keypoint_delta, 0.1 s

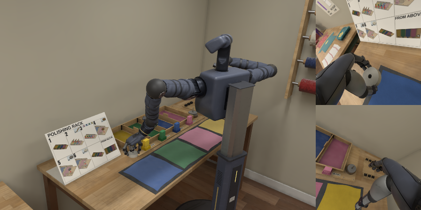R 448 652 2092, 0 100 0, -56 0 83, 96, tips 15 -12 123, 21 106 124, 4 106 125, -13 107 122, -28 104 102. L -112 872 1403, 1 100 0, 97 -1 26, 48, tips 16 -15 124, 24 -79 126, 6 -78 125, -10 -43 56, -22 -42 51. Base. Camera 1009, 1 38 93, 100 -4 0

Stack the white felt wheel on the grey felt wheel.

R501500500500500501500500501t500500500 L500500501486500496514500503t501479496i499510499m500510498r500500500l501500501 B500500467
